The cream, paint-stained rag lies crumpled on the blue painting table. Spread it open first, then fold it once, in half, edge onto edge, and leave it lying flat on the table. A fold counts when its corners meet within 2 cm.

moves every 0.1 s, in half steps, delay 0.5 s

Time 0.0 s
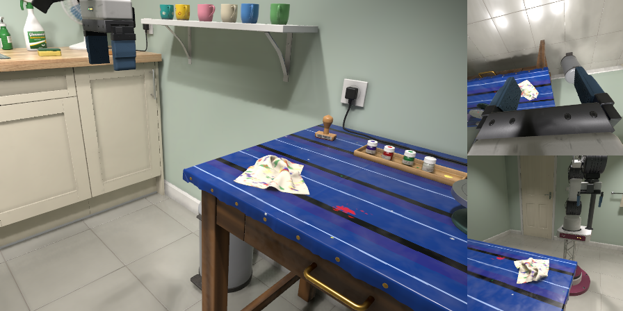C522 R444523412500600500430500572094e380384300

hold
R517506501
R542518501
R573534501
R599548501
R614554501
R619554502
R619554502
R618556500
R618554500
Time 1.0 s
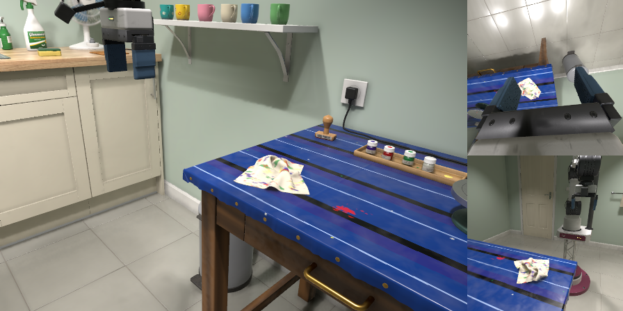C522 R458529412500600500430500572094e388387307

R616552501
R600546502
R573534501
R543520500
R518508502
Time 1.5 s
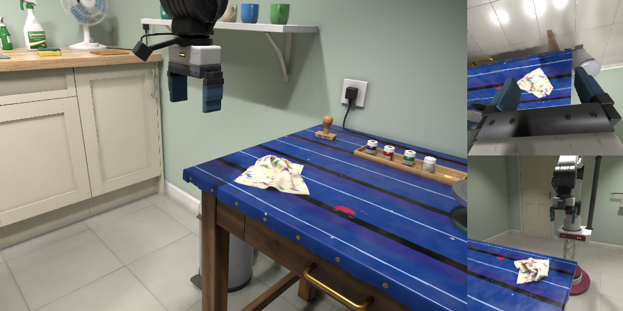C522 R489543412499600500430500572094e408396321

hold
hold
R504502499500502500481
R526516499500508500500
R552534499500516500460
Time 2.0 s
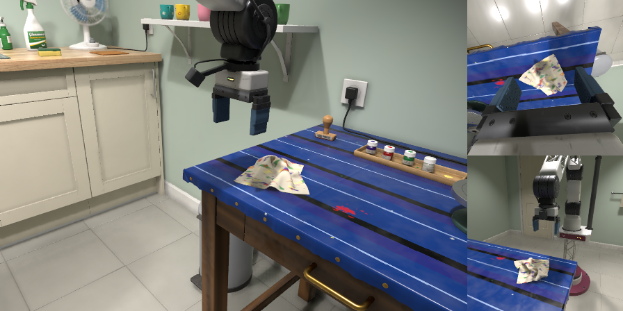C522 R506551413500600500430500572094e420402327

R577550499500524500460
R591556499500530500460
R598560499500532500460
R595562499500532500460
R581572499501528497460
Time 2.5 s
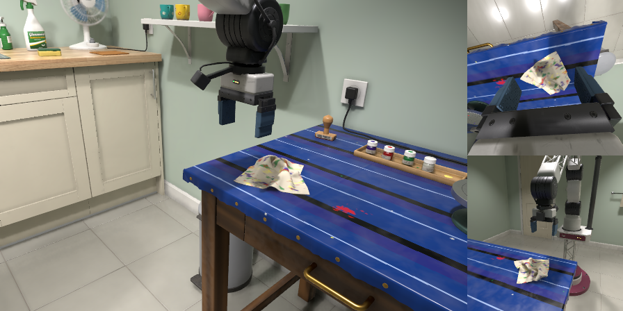C522 R511554412500600500435500576094e424405329

R562580499501522497460
R534576501
R514564500500504500500
R503546501
R500532500
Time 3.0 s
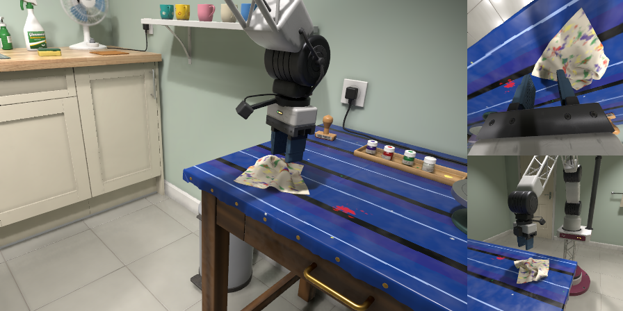C522 R534570412500600500457500591026e443419336

R500516500
hold
hold
hold
R518506483
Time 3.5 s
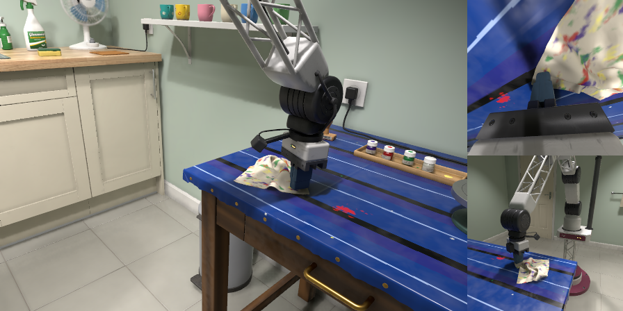C522 R539585412500600500462500593000e451428341

R537506468
R549506458
R554506454
R556504450
R554504452
R554504452
R554504452
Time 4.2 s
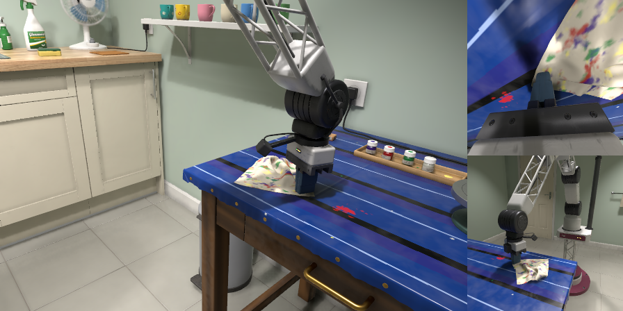C522 R544585408500600500462500593000e454428338

R556504450
R553504453
R548504456
R539498464500500500510
R518472483500502500507
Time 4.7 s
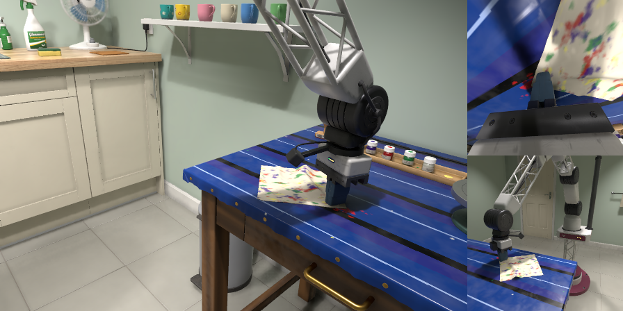C522 R558585396500600500462500593000e462431332

R489442505500506500524
R457426529499516498500
R432432546500524500540
R418436553500526500540
R416438554500528500540
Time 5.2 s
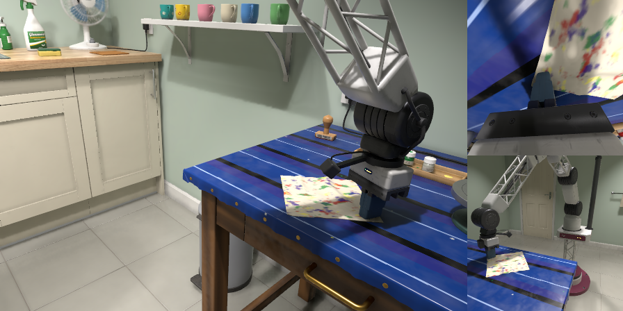C522 R570585386500600500463500593000e466432327

R416438554500528500537
R416440554500528500540
R416438554501528502528
R419440552499528503524
R432450543498522501500
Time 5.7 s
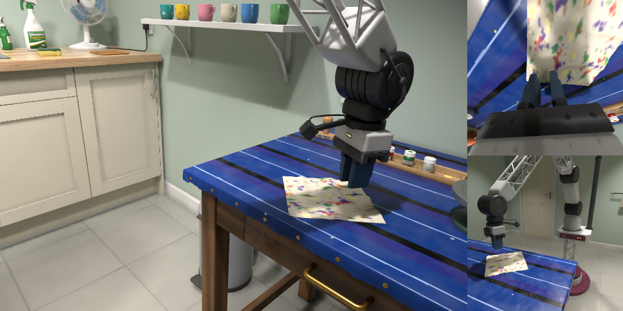C522 R555567395500600500479500598034e450419328

R449464532500516500500
R473480518
hold
R500502500
hold
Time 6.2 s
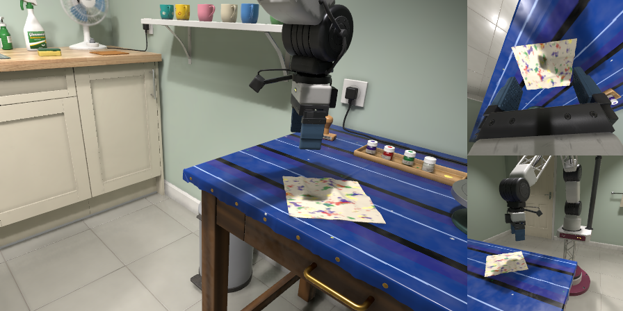C522 R534552409500600500505500600094e434410329

hold
R500500500
R502502496500502500488
R515518480
R534538461500500500469
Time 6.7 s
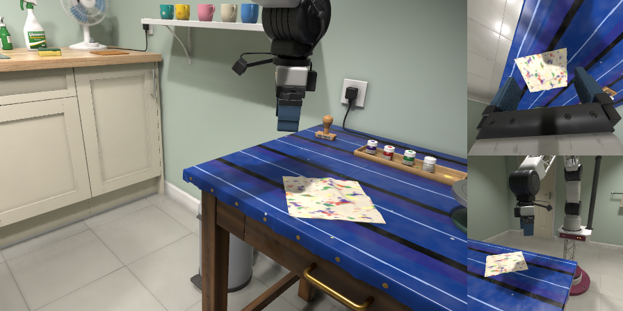C522 R529548412500600500510500600094e432408329

R549556443
R559562434500498500465
R561568430
R560570428500498500475
R558574432
R552576441
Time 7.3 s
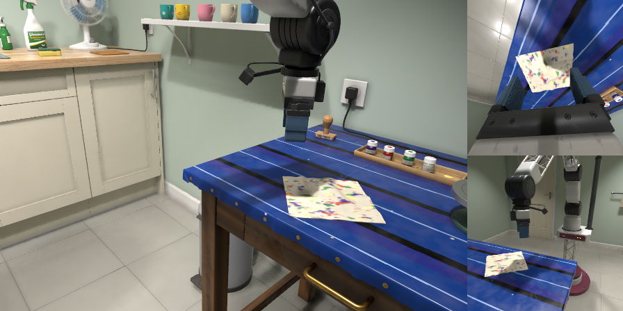C522 R535555405500600500510500599066e437411328

R534576458
R517568479
R506552494
R502534499
R500514500
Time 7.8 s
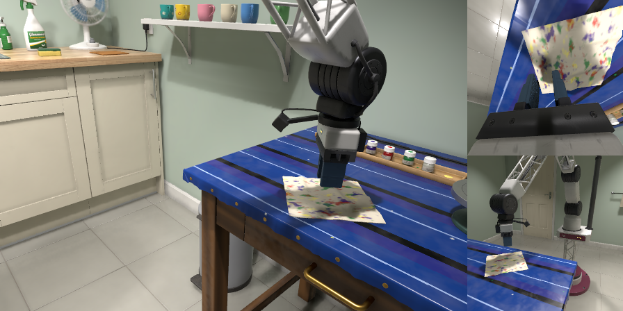C522 R550574387500600500509500600026e451420325

hold
R500504500
hold
hold
R500504500500500500474
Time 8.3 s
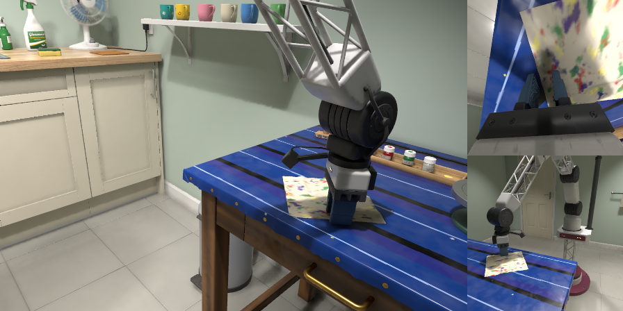C522 R553585384500600500509500600026e457426327

hold
hold
hold
hold
hold
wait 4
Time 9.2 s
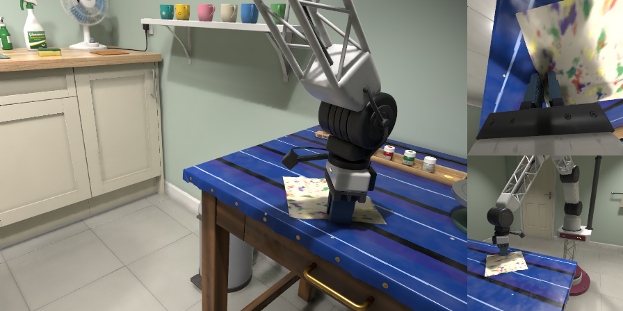C522 R553585385500600501509499600003e457426327

R499478506
R499454513
R502438528
R502442539498500501500
R505450550491498501500
R504464555484498501500
R503476565477500501500
R504490570472500502500
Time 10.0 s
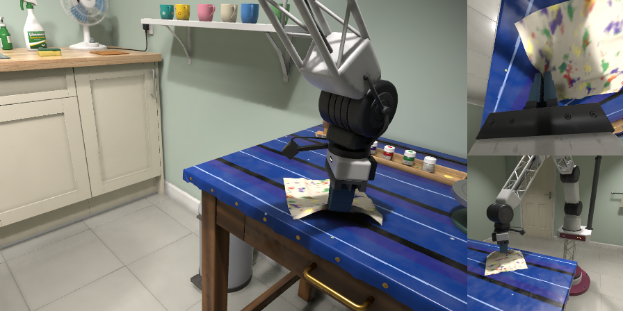C522 R553578387500600500509500600003e454423326

R504508570469498501500
R506522566468498502500
R503538558466500503500
R502550549466500503500
R502554535469500501500
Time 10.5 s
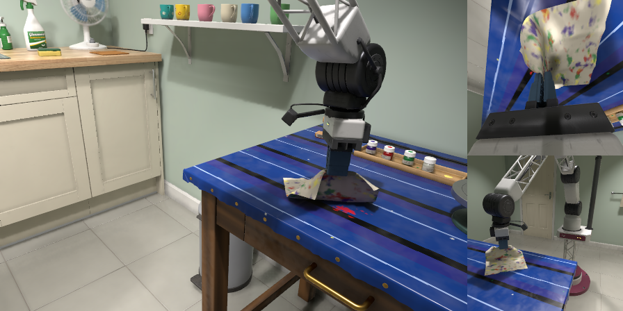C522 R554569403499599485508515599003e453426336

R501552523472500502500
R502534511483500499500
R499514503493500500500
hold
hold
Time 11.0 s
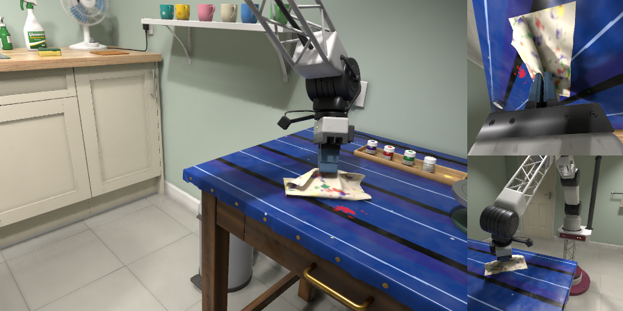C522 R554579417497590457507543590003e460443355

hold
R500500500500500500511
hold
hold
hold
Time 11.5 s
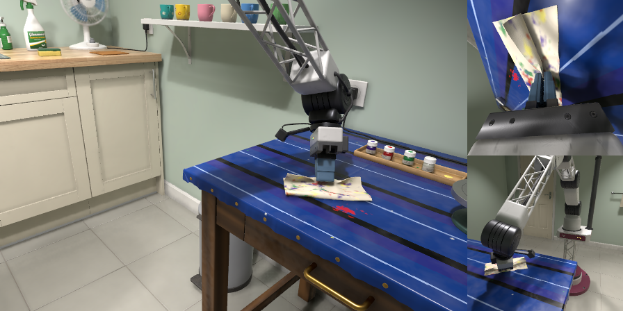C522 R554583418496587450506550586003e462448359

hold
hold
R500498500500500500503
R496472501503500501500
R488438501504500499530
R465414502521500498500e458406466
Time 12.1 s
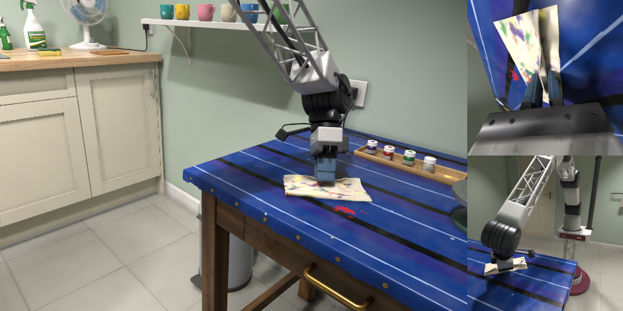C522 R554583418496587450506550586014e462448359

R435412503539500498540e440370446
R419416501548500497531e425366432
R417420502550500495535
R425428502547500498500
R435438503539500498500
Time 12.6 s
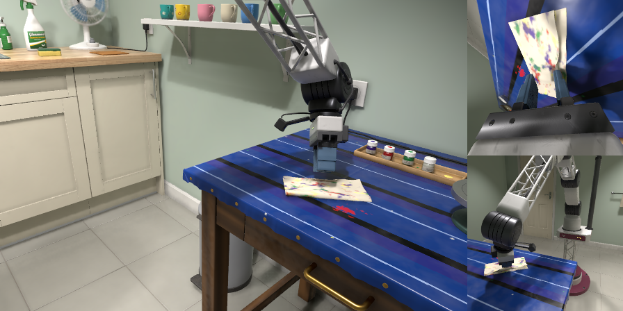C522 R551573418497590456507545589045e457438355

R455462501526500499500
R478482500
hold
hold
hold
